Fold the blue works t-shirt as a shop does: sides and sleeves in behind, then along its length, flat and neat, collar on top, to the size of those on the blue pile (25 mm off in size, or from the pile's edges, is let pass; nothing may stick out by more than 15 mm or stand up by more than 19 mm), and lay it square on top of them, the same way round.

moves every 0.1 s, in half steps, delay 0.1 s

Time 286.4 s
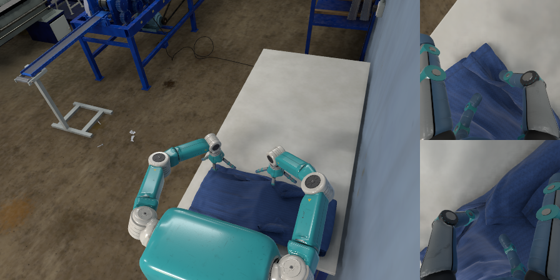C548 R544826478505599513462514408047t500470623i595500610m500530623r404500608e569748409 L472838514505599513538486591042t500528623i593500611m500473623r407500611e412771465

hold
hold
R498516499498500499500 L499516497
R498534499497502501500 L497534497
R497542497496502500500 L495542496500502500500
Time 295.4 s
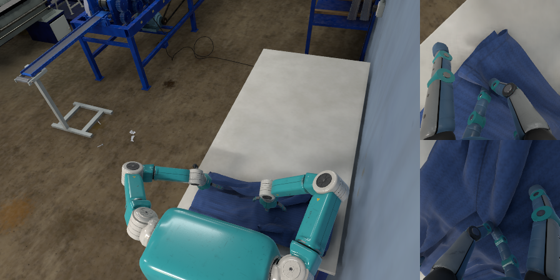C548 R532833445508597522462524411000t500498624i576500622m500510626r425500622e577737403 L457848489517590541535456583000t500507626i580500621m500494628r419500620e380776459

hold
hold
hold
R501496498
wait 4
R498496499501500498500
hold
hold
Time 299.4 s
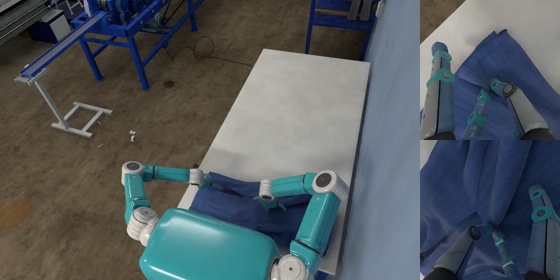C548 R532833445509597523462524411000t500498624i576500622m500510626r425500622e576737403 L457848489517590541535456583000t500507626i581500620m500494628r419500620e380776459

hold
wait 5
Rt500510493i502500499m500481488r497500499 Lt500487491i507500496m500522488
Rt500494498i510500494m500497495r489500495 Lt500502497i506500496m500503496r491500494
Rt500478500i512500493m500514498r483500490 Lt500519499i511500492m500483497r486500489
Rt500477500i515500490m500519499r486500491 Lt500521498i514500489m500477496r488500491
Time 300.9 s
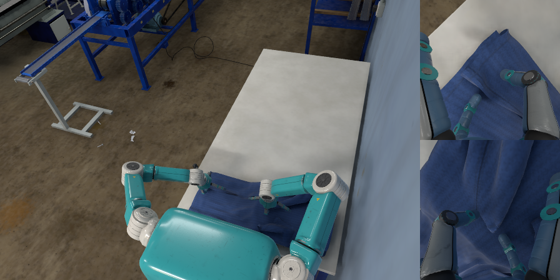C548 R532833445509597523462524411045t500470623i596500609m500529623r406500610e576737403 L457848489517590541535456583045t500529623i596500608m500471623r405500610e380776459

hold
Rr498500498
hold
R499488497 L498488495
R498476495r498500498 L496476490e493482501
R497466492 L495468487
R495464491 L493468486
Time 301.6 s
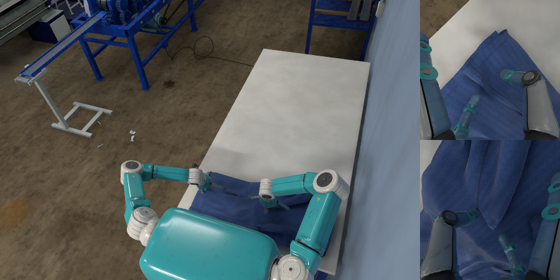C548 R532830445509597523462524411045t500470623i596500608m500529623r407500612e577736402 L456845488517590541535456582045t500530623i596500608m500471623r404500609e379774459

R495464491r498500498 L495470487
R496464494499500497500 L495468487
R501448498r498500498 L496450488496500500500
R508422507r498500498e506450474 L498422488493500501500
R514406514 L500404489492500503500
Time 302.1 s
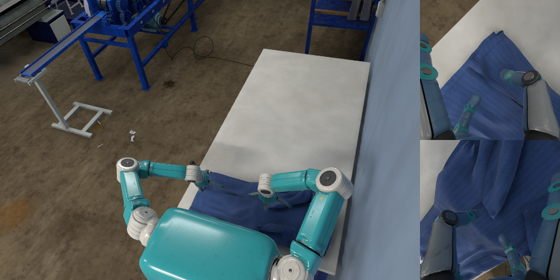C548 R532819444510597522463524410045t500470623i596500608m500529623r409500613e577729399 L455834485517591539535458583045t500530623i596500608m500471623r404500609e377769459

R513402516 L500400489492500503500e500436504
R513402516 L499400491491500505500
R515402517502500501500r496500497 L499400491491500505500
R511426511 L501424492
R505466504 L500466496497500501500
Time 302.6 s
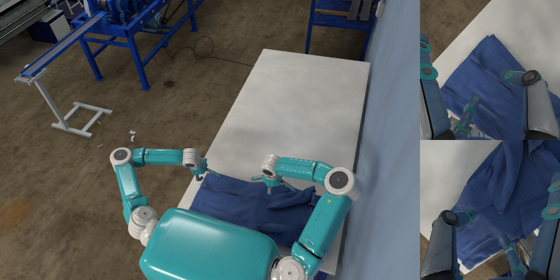C548 R536793448510597523463525411045t500470623i596500608m500529623r409500613e580716391 L455808483514594532536465586045t500530623i596500608m500471623r404500609e376753460

Rr497500497
Rr497500497
R499498497r497500497 Lt500499500
R489508485495500502500 L497508486495500502500t500498500m500503500
R475526466484500507500 L494526467490500504500t500494498i497500502m500508498r502500502
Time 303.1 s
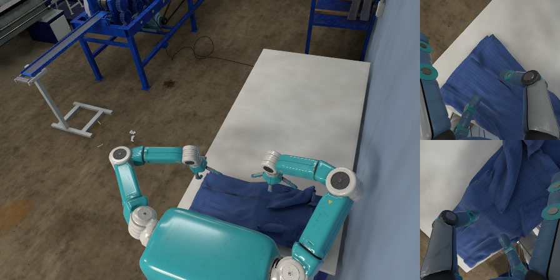C548 R536792448510597522463524410045t500470623i596500608m500529623r407500611e581715389 L455807482513594531536466587045t500529623i596500608m500471623r404500609e376751460

R469536455479500509500 L491538458484500507500t500498499i500500501m500503499r499500500
R466540451479500509500 L490542455484500508500t500494498i498500502m500508497r502500502
R466540451477500510500 L490542455484500508500t500499500i501500499m500501500r500500499
R464538451477500510500 L490540455483500506500t500496499i497500502m500507498r501500501
R466538451479500509500 L490542455483500506500t500503502i502500499m500495502r498500498
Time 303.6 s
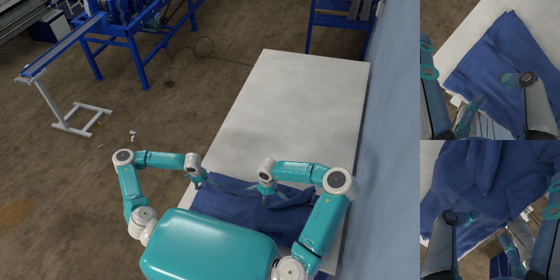C548 R527803436502600502462503408045t500470623i596500608m500529623r407500611e580721394 L453818471507598517538482591032t500523621i595500610m500478621r406500610e377756460

R466540451479500509500e492526519 L491542453484500508500r497500497
R466540451478500511500e490528520 L493540454484500508500
R466540451477500510500 L492542456484500508500
R476528464484500507500 L492530467487500505500r497500497
R489510485494500504500
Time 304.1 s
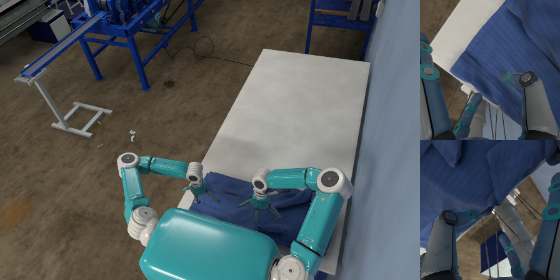C548 R517815422493598482462481409045t500470623i596500608m500529623r407500611e578729399 L451831458500600501539499592039t500526623i596500608m500474623r406500610e380763461

hold
hold
hold
hold
R500516496 L491514496498500499500
R500536494 L483530495497500501500
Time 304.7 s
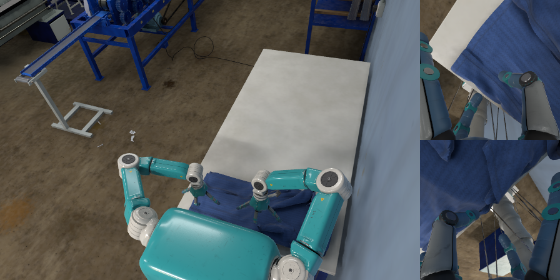C548 R517816422492598481462479410045t500470623i596500608m500529623r407500611e578731400 L450832457500600500539500592039t500526623i596500608m500474623r406500610e380765461

R500544494 L478538495497500503500
R502542496 L480536496495500502500
R502542494 L480536496e490510494
R502542494 L481536494497500501500
R502540494 L479536494496500500500
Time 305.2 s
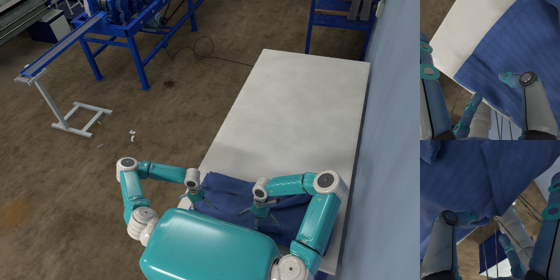C548 R517829420492598481462479410045t500470623i596500608m500529623r407500611e577737402 L445843456498600496539504592039t500526623i596500608m500474623r406500610e377769459

R502538494 L481532494496500500500
R502522496 L488518497
hold
hold
R498496499
hold
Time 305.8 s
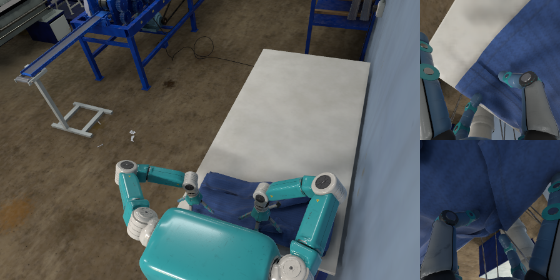C548 R518835420492598481462479410045t500470623i596500608m500529623r407500611e576743404 L441849456498600494539507592039t500526623i596500608m500474623r406500610e375772458

hold
R501500498 L499500497
R501504498501502498500 L499504497
R498506499 L500506500
R498498499500500500500 L498498499
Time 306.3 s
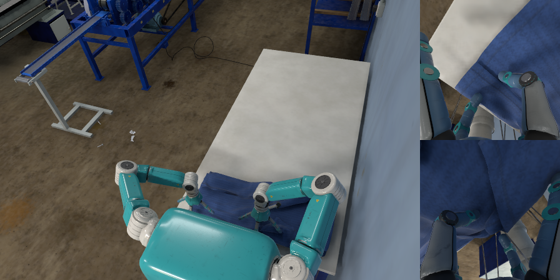C548 R518836420492598481462479410045t500471623i596500608m500529623r407500611e576743404 L441850455498600494539507592039t500526623i596500608m500474623r406500610e375772458

L499494497
hold
Rt500500501
L500496500
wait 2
Rt500499500
R500498496503500499500 L500498500499500502500
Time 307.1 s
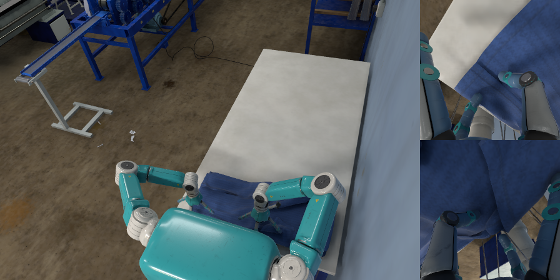C548 R518836420492598481462480410044t500471623i596500608m500529623r407500611e576743404 L441850456498600494539507592039t500526623i596500608m500474623r406500610e375772458

R500498494508500497500 L500500500
R500498494510500496500 L499502497
R500498494510500496500 L499502497
R500498496510500496500 L501502498
R502498496510500496500 L501502498
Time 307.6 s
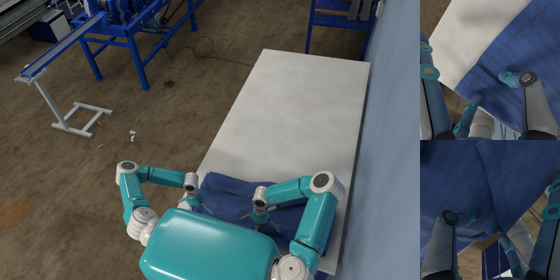C548 R518837419495599489461488409045t500470623i596500608m500529623r407500611e575740404 L441851456497600493539507592039t500526623i596500608m500474623r406500610e375773458

hold
hold
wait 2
R499496497t500505500m500495500 Lt500495500m500504501r498500498
hold
Rt500505500m500495500 Lt500494500m500505500
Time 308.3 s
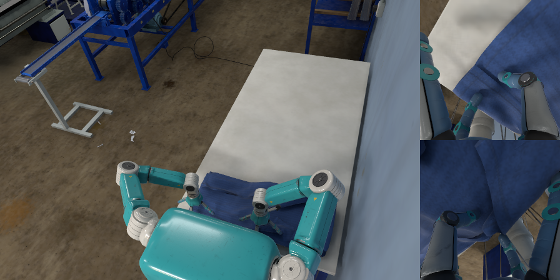C548 R518837419497600493461492408041t500473623i596500608m500527623r407500611e574739404 L441852456497600493539507592036t500524623i596500608m500475623r406500611e375773458

Rt500505500m500495500 Lt500495500m500506500
Rt500505500m500495500 Lt500495500m500506500
Rt500505500m500495500 Lt500495500m500506500
Rt500505500m500495500 Lt500495500m500506500
Rt500505500m500495500 Lt500495500m500506500
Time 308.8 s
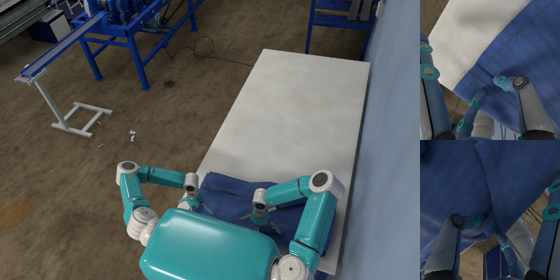C548 R518837419497600493461492408026t500480623i596500608m500520623r407500611e574739404 L441852456497600493539507592020t500516623i596500608m500483624r406500611e375773458

Rt500505500m500495500 Lt500495500m500506500
Rt500505500m500495500 Lt500495500m500506500
Rt500505500m500495500 Lt500494499m500507499
Rt500505500m500495500 Lt500494500m500507499
Rt500506500m500494500 Lt500495500m500507499
